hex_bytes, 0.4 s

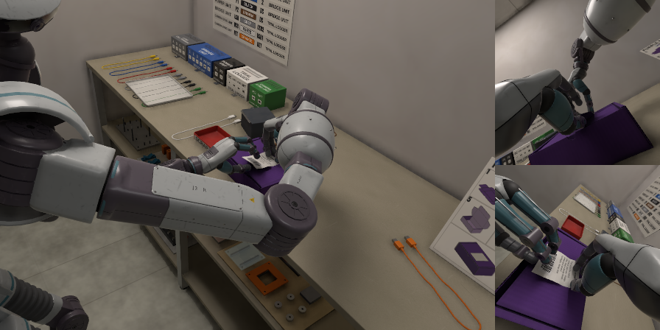R 131 751 1147, 1 100 -1, -51 1 86, 22, tips 21 38 154, 30 79 155, 5 81 155. L 50 734 1083, 74 49 46, -42 87 -27, 27, tips 22 -32 153, 31 -80 155, 5 -79 155. Base. Camera 1697, 3 57 82, 100 -6 0

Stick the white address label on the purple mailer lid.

800800800800800800D0C8008017EF7F37F58058027E380080C9C7634800800800CC77E97947FF7EE80080380D7F77F6800800800
